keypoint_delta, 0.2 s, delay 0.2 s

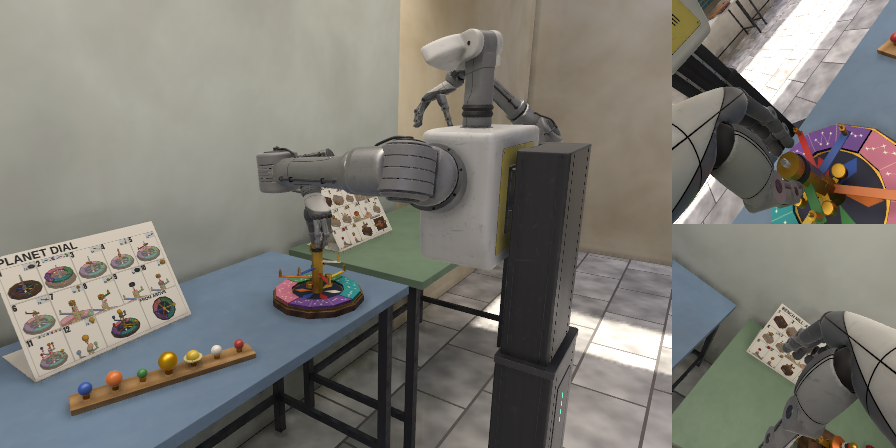R 336 90 1670, 0 100 0, -80 0 60, 104, tips 9 -10 133, 25 112 135, 7 113 135, -11 113 131. L -66 423 1376, 1 100 -2, -43 2 90, 38, tips 14 -23 134, 26 -78 135, 7 -78 135, -11 -44 71. Base. Camera 611, 0 26 97, 100 1 0

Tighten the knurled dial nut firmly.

R500500500t500500500 L500500498477501471525501534t500500500i500500500m500501500r500500499 B500500500
